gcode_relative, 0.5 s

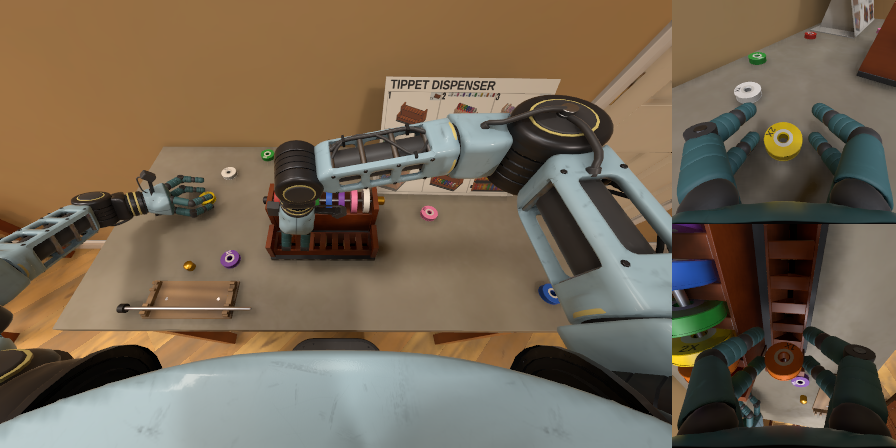R 378 93 93, 14 17 -98, -99 -2 -14, 40, tips 19 -28 131, 19 28 131, -19 28 131, -19 -28 131. L 539 387 32, 53 -76 -38, -82 -57 0, 57, tips 19 37 131, 19 -36 131, -19 -36 131, -19 37 131. Base. Head 0 58. Camera 122 3 539, 53 0 -85, 0 -100 0

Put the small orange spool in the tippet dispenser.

T1 G91 G1 X-0.1 Y-0.7 Z-7.6 A-0.5 B-0.3 C0.2 S40.1
T2 G91 G1 X0.0 Y-0.3 Z0.1 A0.0 B0.0 C0.0 S57.2
